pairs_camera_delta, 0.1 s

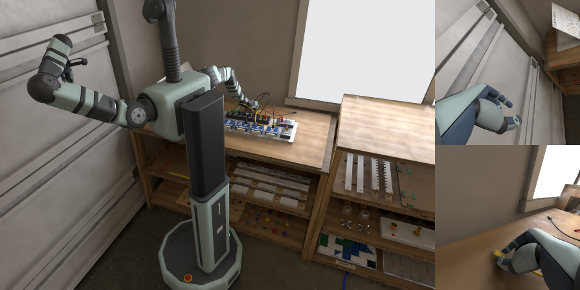R 248 -269 2030, -5 23 97, 99 -9 7, 0, tips 14 30 105, 13 49 105, 6 37 57, -8 34 51. L -627 -254 1231, 3 81 59, 49 50 -72, 11, tips 13 -23 105, 13 -56 105, 5 -36 62, -8 -34 55. Base. Camera 996, -3 -81 -58

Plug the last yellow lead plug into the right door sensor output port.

R: position x=-2 y=-9 z=-7 rotation rx=-0.7 ry=-0.5 rz=-0.9 thumb thumb_x=+0 thumb_y=+19 thumb_z=-8 index index_x=+3 index_y=-18 index_z=-8 middle middle_x=+0 middle_y=+0 middle_z=-3 ring ring_x=+0 ring_y=+0 ring_z=-1 | L: position x=+0 y=-1 z=+1 grip=-1 thumb thumb_x=+0 thumb_y=+1 thumb_z=-1 index index_x=+0 index_y=+0 index_z=+0 middle middle_x=+0 middle_y=+0 middle_z=+0 ring ring_x=+0 ring_y=+0 ring_z=-1 | base forward=+0 left=+0 turn_left=+0.0
